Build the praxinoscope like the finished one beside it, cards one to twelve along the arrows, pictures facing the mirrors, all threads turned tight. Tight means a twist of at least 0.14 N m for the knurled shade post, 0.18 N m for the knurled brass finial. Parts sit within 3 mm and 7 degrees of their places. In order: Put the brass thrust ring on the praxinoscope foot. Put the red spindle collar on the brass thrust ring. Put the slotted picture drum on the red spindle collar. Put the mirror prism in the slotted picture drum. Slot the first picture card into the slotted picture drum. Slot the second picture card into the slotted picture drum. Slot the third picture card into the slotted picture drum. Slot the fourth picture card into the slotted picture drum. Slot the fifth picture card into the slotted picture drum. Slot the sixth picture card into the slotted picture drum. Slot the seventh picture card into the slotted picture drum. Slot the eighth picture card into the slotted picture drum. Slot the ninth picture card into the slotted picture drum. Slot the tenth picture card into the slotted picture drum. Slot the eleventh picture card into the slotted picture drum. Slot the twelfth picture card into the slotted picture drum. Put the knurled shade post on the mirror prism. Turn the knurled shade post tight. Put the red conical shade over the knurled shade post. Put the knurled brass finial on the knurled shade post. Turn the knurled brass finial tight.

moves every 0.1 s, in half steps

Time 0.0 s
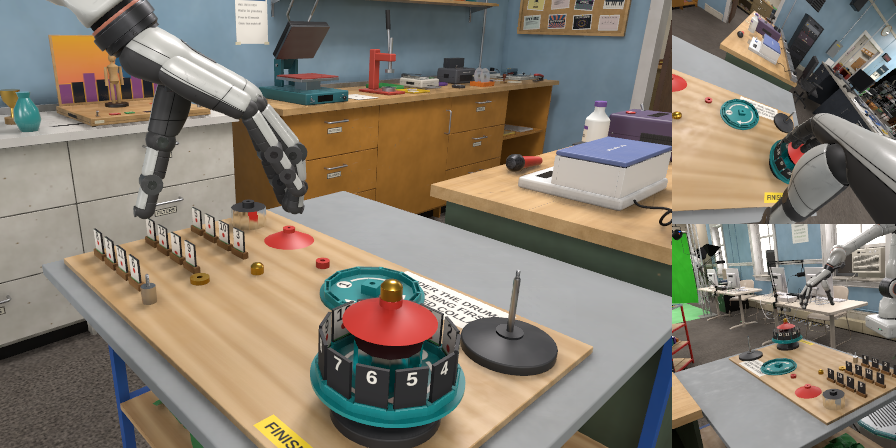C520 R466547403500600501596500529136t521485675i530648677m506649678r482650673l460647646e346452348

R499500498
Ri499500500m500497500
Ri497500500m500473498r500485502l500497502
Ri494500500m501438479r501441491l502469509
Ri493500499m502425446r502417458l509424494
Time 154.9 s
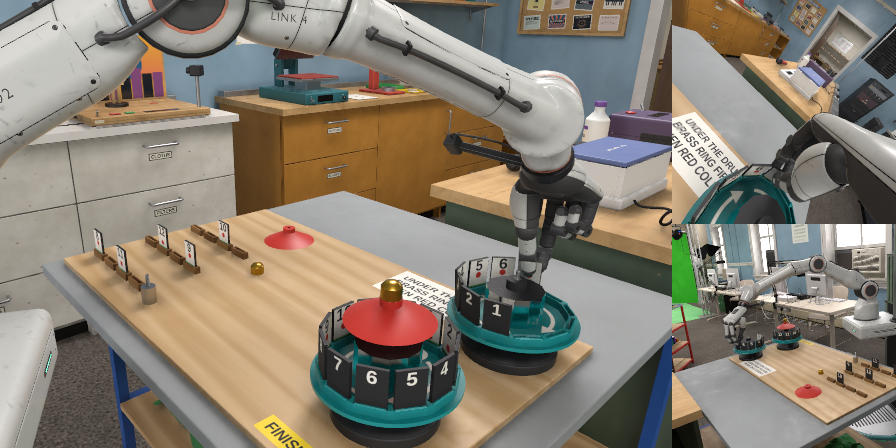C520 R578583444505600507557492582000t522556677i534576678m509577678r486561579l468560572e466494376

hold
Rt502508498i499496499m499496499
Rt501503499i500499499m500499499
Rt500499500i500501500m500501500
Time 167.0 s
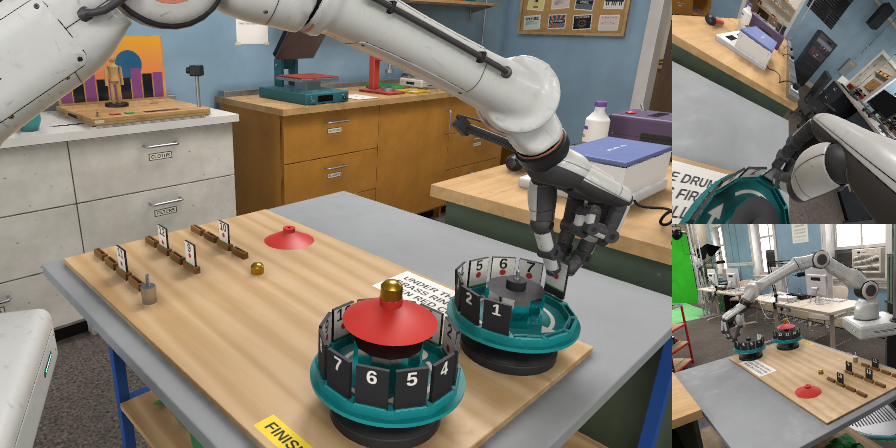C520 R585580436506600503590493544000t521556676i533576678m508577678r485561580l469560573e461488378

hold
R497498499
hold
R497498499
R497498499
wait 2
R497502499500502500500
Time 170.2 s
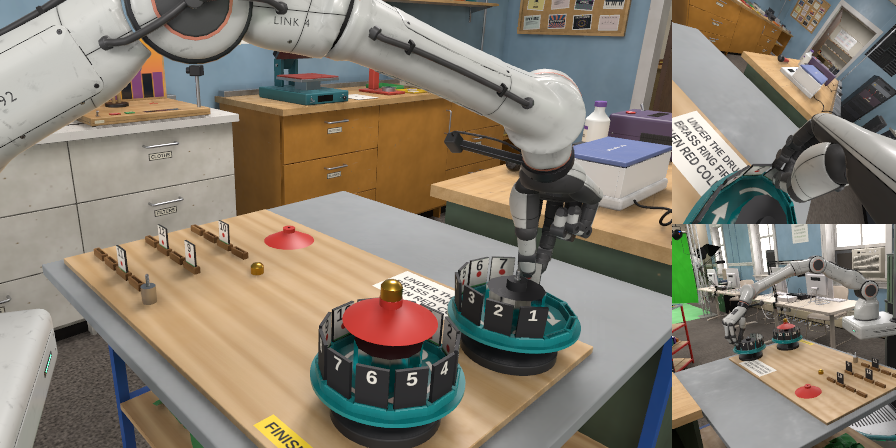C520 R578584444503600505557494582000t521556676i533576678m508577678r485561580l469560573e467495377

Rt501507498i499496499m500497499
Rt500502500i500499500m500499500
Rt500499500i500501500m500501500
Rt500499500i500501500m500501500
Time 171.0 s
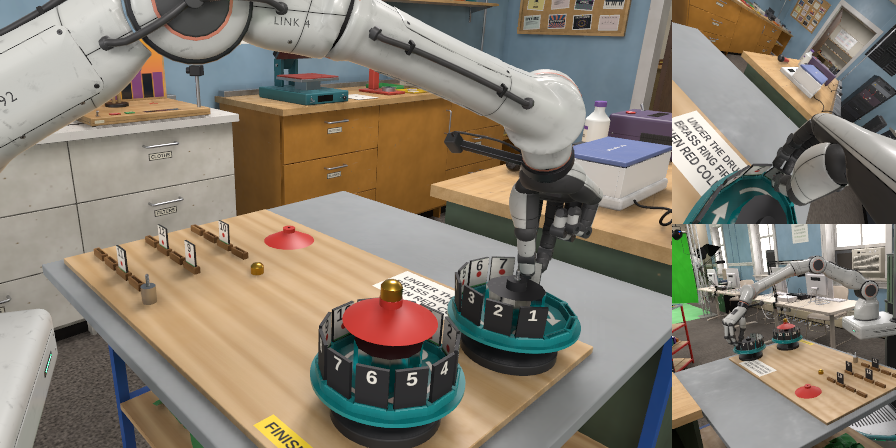C520 R578584444503600505557494582011t521550677i533582678m509583678r485560581l468559574e467495377

Rr500497509l501497508
Rr500500506l501499505
Rr500500504l500500504
Rr500500503l500500502
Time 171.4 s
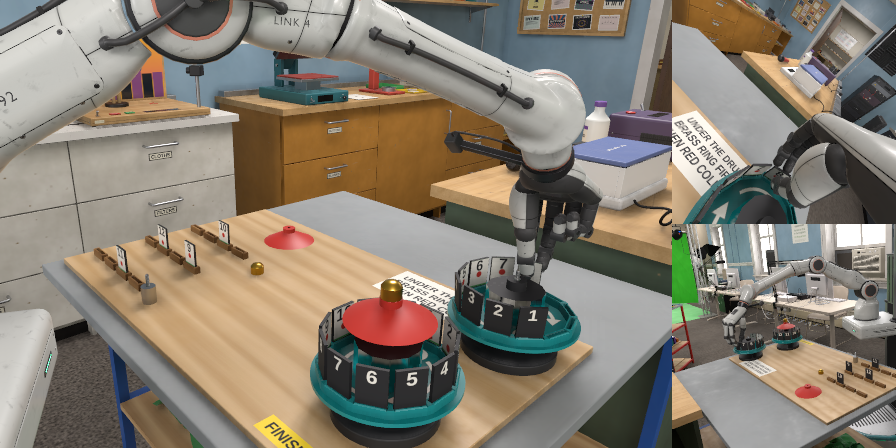C520 R578584444503600505557494582015t521548677i533585679m509585678r486558589l469557581e467495377

Rr500500503l500500502
R499496498r500500503l501500502
R499490498r500500503l501500502
R499462498r500499502
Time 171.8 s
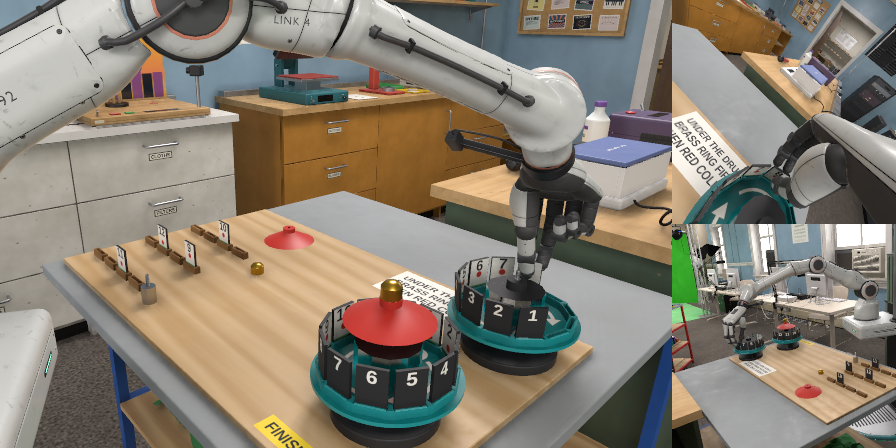C520 R578582444503600505557494582015t521548677i533585679m509585678r486558593l469557583e467495377

R493438504l500499501
R466440522500502500500
R441464542500504500500l501499501
R425488556500504500500
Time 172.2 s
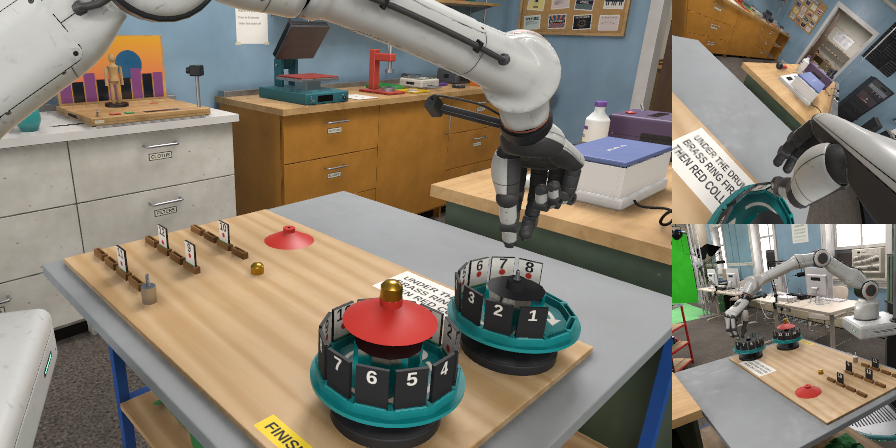C520 R569572450504600505559494581015t521548677i533585679m509585678r486557593l470556584e460487378

R417504561500504500500
R415512562500504500500
R415510562500504500500
R414510560500504500500
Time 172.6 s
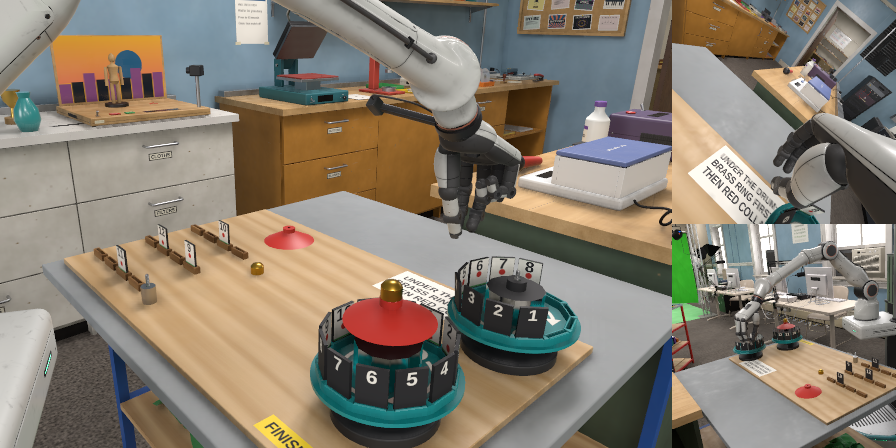C520 R551575464504600505561493579015t521548677i533585679m509585678r486557594l470555585e450478382

R411512559500504500500
R411510555500504500500
R411510550
R407510546500502500500
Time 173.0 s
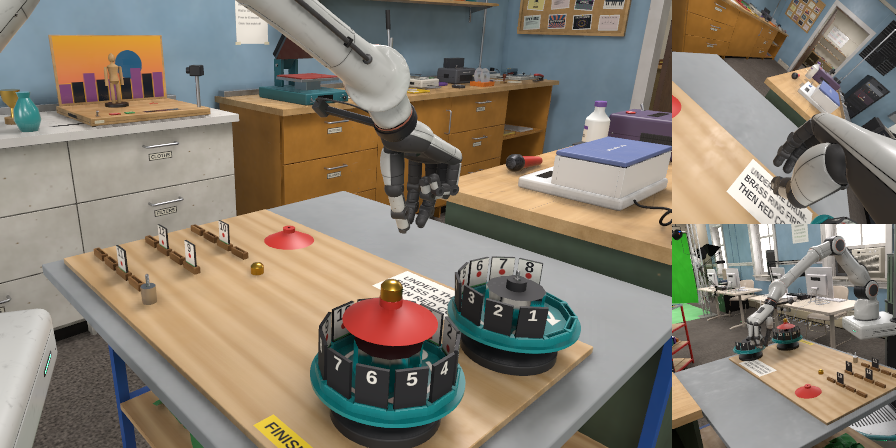C520 R532578477505600505564493577015t521548677i533585679m509585678r486557594l470555585e440472386

R403510543501504502500
R400508538501504502500
R404508531500504500500
R405508526500504500500
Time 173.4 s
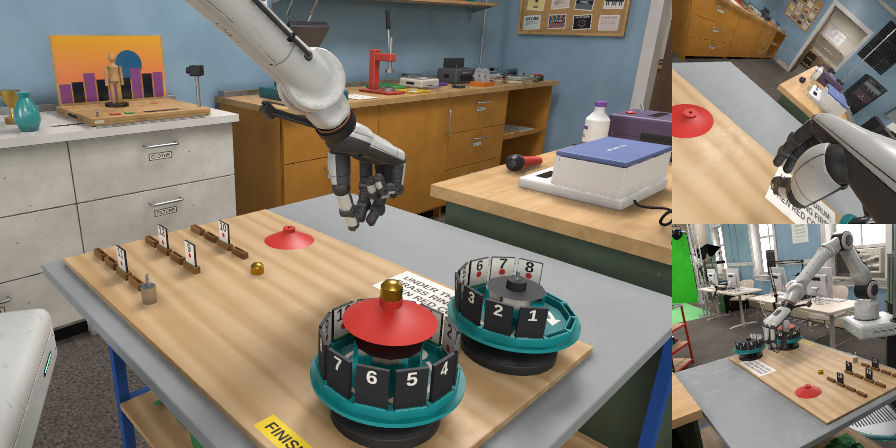C520 R510580485506600505566493575015t521548677i533585679m509585678r486557594l470555585e429467388

R409508520501504502500
R409508515501504502500
R412506512501504502500
R412506509499504503500
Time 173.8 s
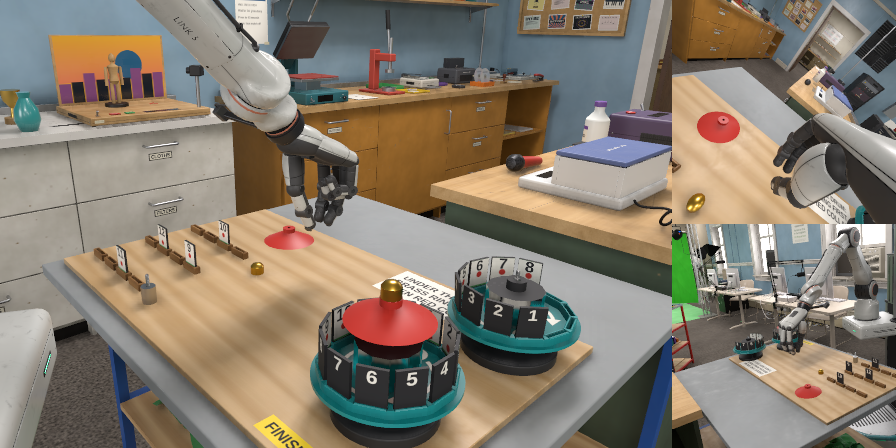C520 R491582489505600506568492573015t521548677i533585679m509585678r486557594l470555585e420463387

R409508506498504501500
R406508506500504500500
R399510505500504500500
R397510506501504502500
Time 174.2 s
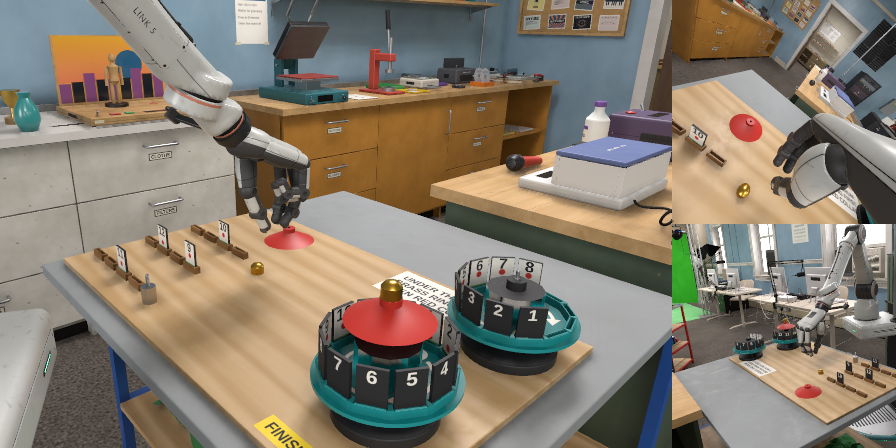C520 R470584490506600505571492570015t521548677i533585679m509585678r486557594l470555585e412460386

R395510507501504502500
R397510506498504501500
R395510507498504501500
R397512506501504502500
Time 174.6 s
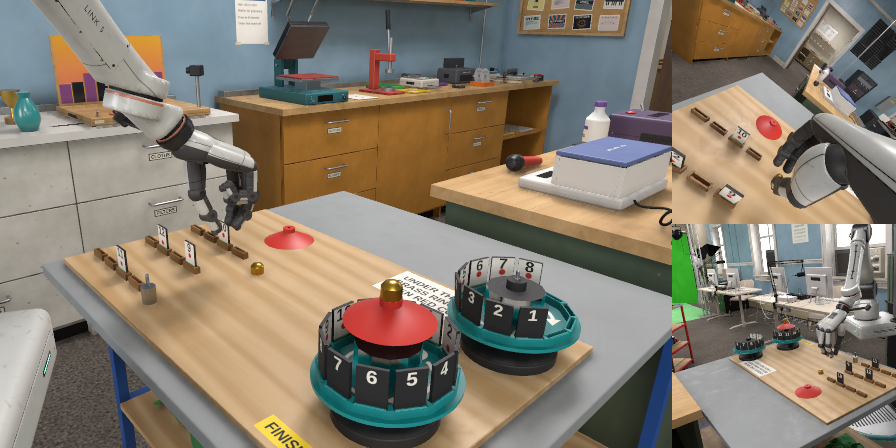C520 R447586492507600506573491568015t521548677i533585679m509585678r486557594l470555585e404458386

R399516505501504502500
R416522503
R451536501499502503500
R484546499
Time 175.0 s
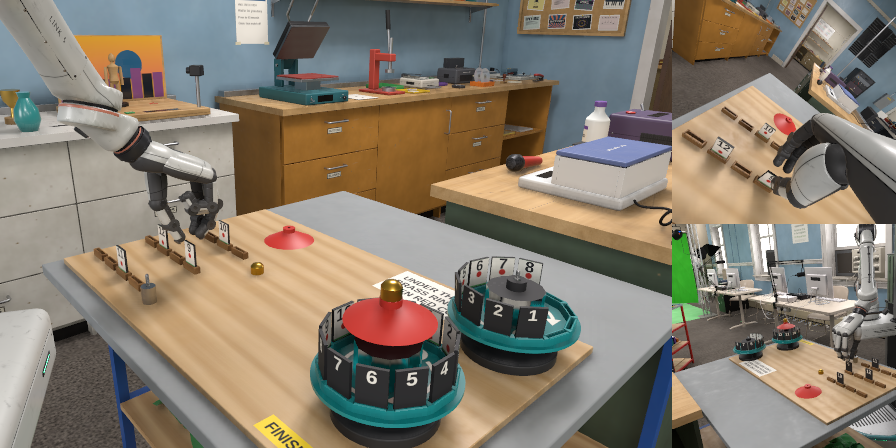C520 R432593493507600506575491566015t521548677i533585679m509585678r486557594l470555585e398459389

R501538497
R501524497
R501512497
R501506497
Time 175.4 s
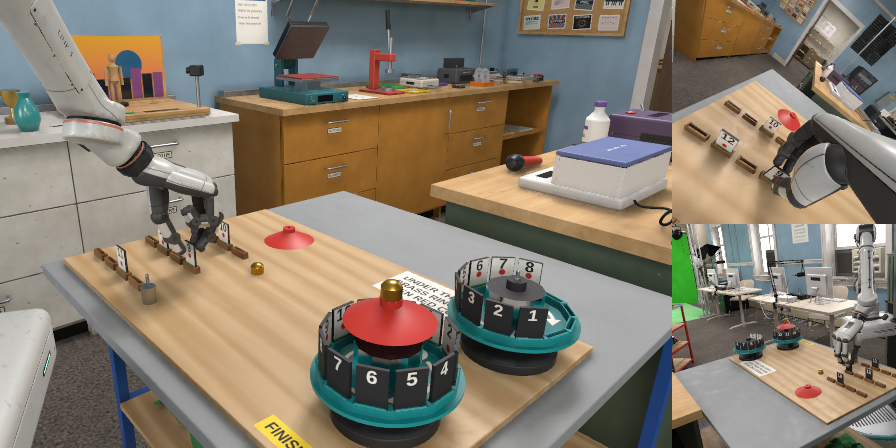C520 R432598493506600505575492566015t521548677i533585679m509585678r486557594l470555585e399461393

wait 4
R502498499
hold
hold
Rt500501500i500498500m500499500
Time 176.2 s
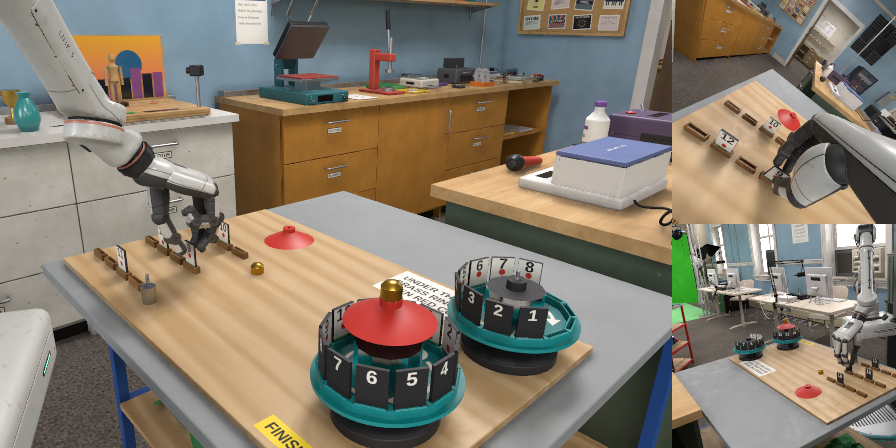C520 R432598493506600505575492566015t521548677i533585679m509585678r486557594l470555585e399462393

Rt500506500i500493500m500495500
hold
Rt500506500i500493500m500494500
Rt500505500i500494500m500494500
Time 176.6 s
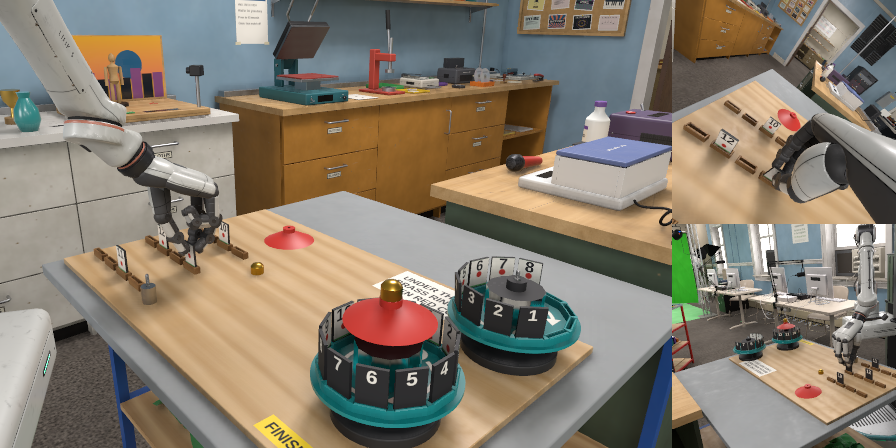C520 R432598493506600505575492566002t521554677i534577679m509578678r486557594l470555585e399462393

Rt500505500i500495499m500494500
Rt500503499m500499499
Rt501507497i499496498m500499498r500501498l500500498
Rt501511495i498494497m500497497r500500496l501500496
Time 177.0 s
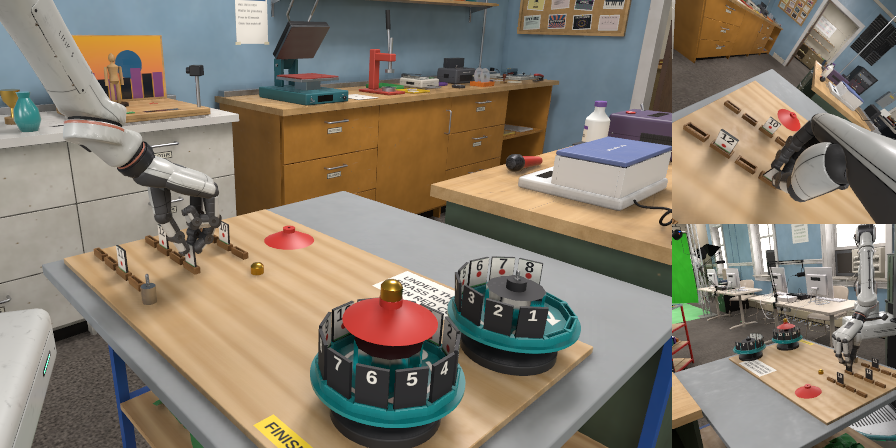C520 R432598493506600505575492566000t521555677i534576679m509577678r486557592l470556583e399462393

R501486497t501511496r500500496
R501468497i498493498r500500496l501501496
R522462491r500500496l501501496
R556470478500502500500r500501496
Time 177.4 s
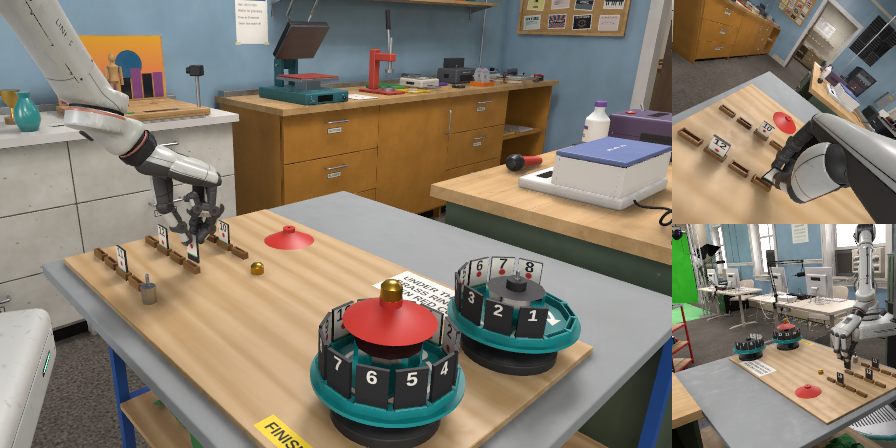C520 R436592492506600506575492566000t521555676i534575679m509577678r486557587l471557578e399460389

R585476468500504500500i499494498m500496498r500501496l500501497
R594478463500506500500r500501496l500501497
R597476461
R595476462500504500500r499501497l500501497
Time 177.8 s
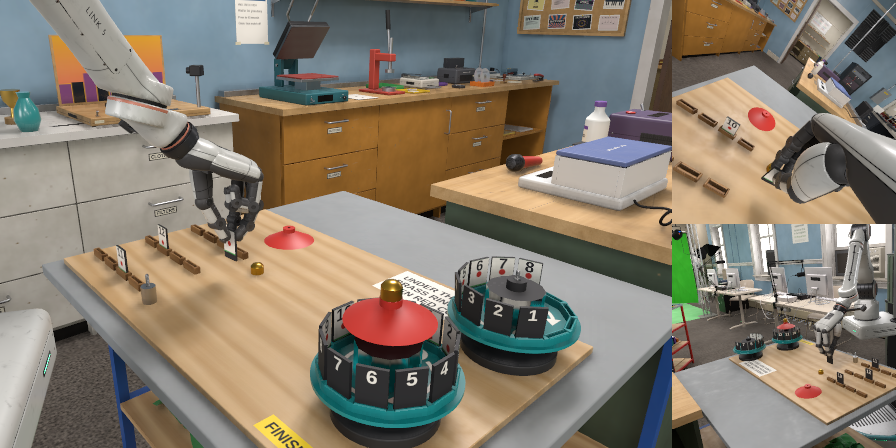C520 R456587484506600505577492564000t521555676i534575679m509577678r486558583l470558575e405458383

R597474461499506498500
R597476461499506498500t502511497r499502498
R598476463500506500500l500501499
R598474463
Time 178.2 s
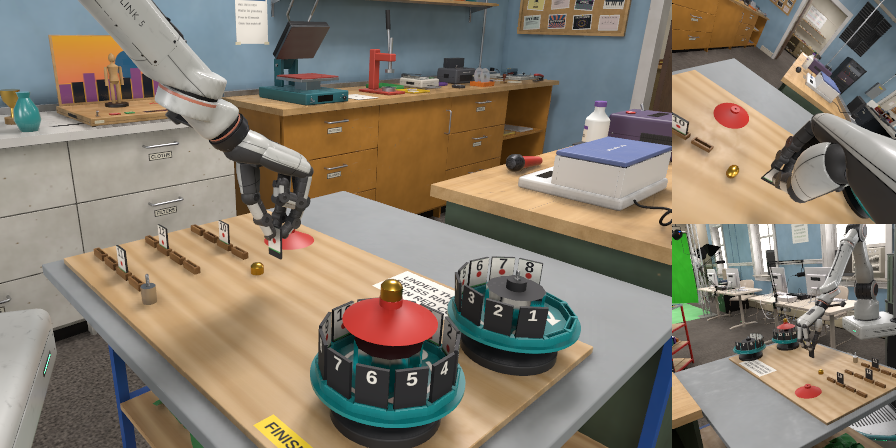C520 R478583476505600505579493561000t521555676i534575679m509577678r486560580l469559573e410457379

R597474461501504497500r500502499
R597474461501506497500
R597474461499506498500
R595474462499504498500
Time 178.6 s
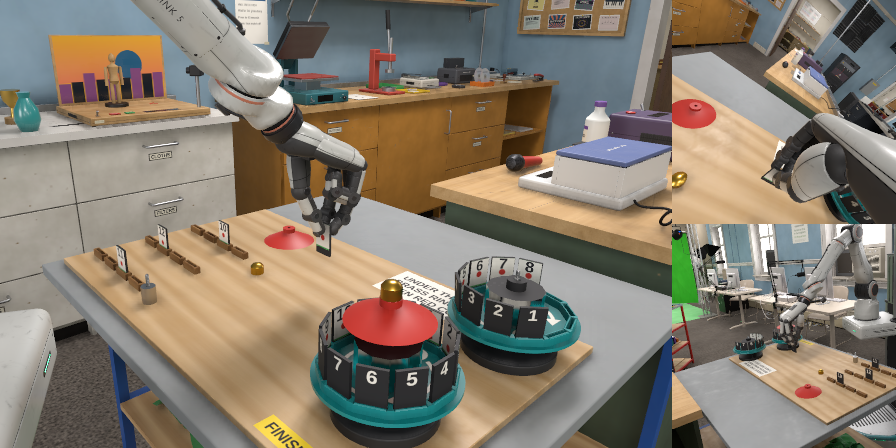C520 R499578468505600505581493558000t521555676i534575679m509577678r486561580l469559572e416458377

R595474462499504498500
R601472460499506498500
R599474460499506498500
R594474460501504497500
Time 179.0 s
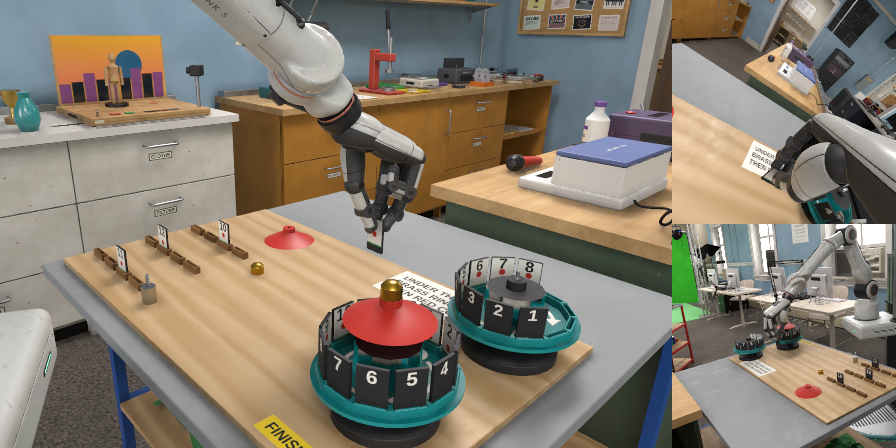C520 R521573460505600504583493555000t521555676i534575679m509577678r486561580l469559572e423460377

R596474460501504497500
R598474459499506498500
R598476459499506498500
R599474460
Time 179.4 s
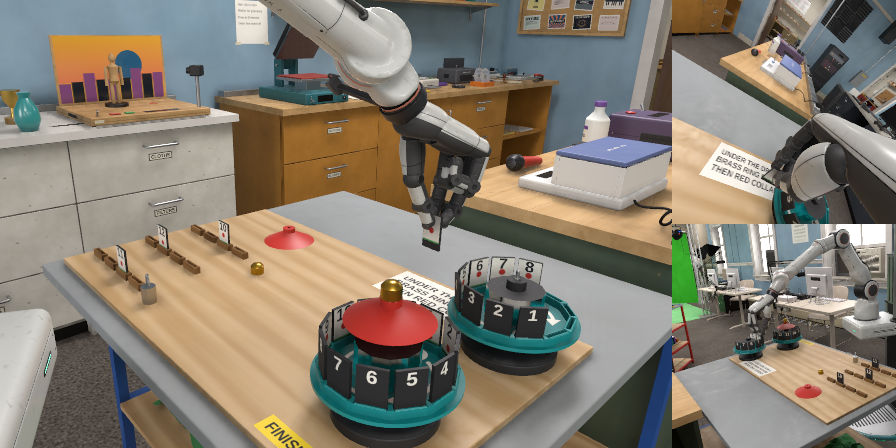C520 R543567452505600504585494552000t521555676i534575679m509577678r486561580l469559572e433464377

R594476460501504497500
R594476460501506497500
R597474461501506497500
R597474461499506498500
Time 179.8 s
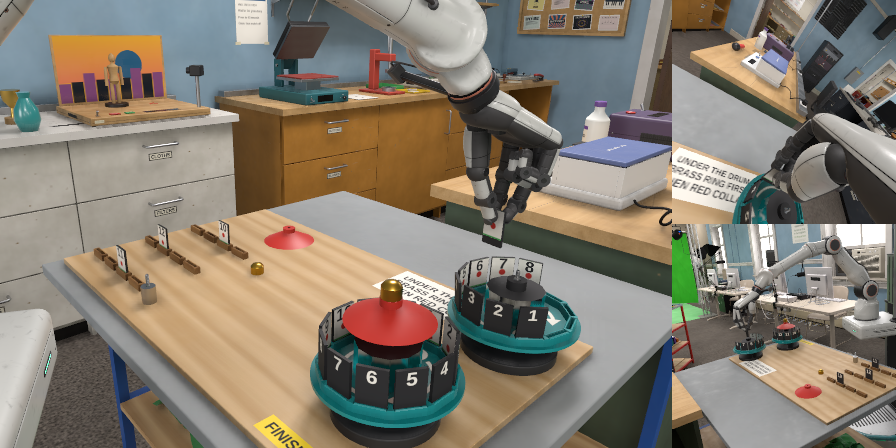C520 R564562444505600504587494549000t521555676i534575679m509577678r486561580l469559572e444471377

R593482461499506498500t503510497
R597488461501506497500
R575520471501504497500
R546560481
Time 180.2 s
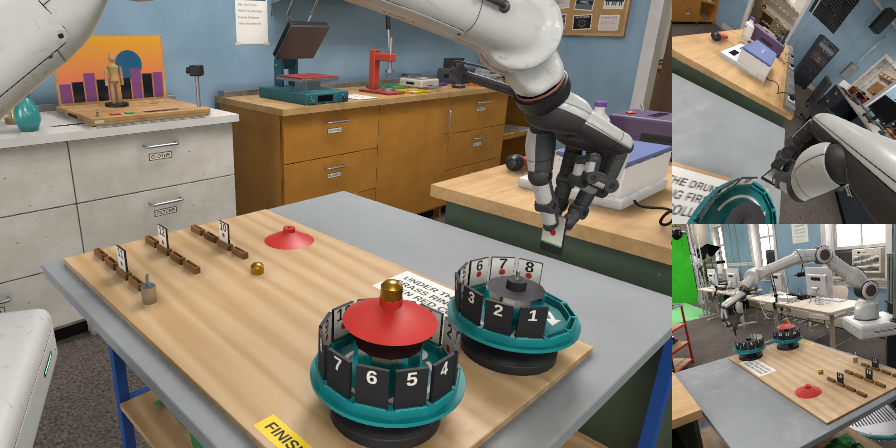C520 R583564437505600503588494546000t521555676i534575679m509577678r486561580l469559572e457482377

R518578491501502497500
R504568495
R497544499
R496526500
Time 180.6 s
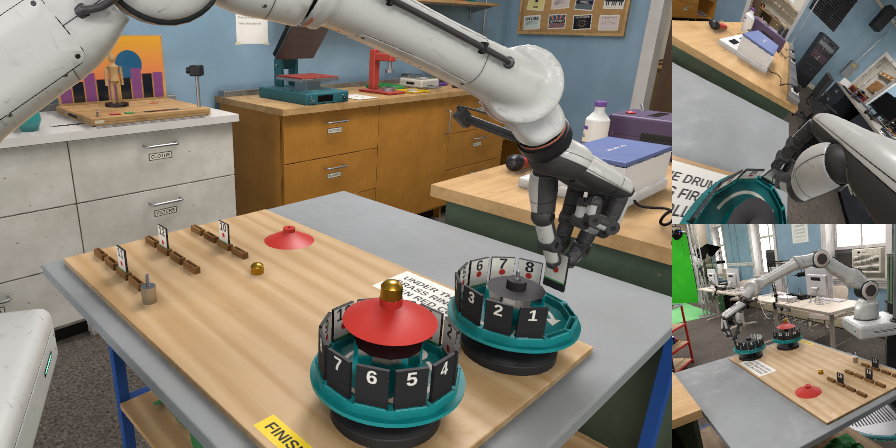C520 R585577436506600503589493546000t521555676i534575679m509577678r486561580l469559572e461487378

R496516500
R497510499
hold
R499502498
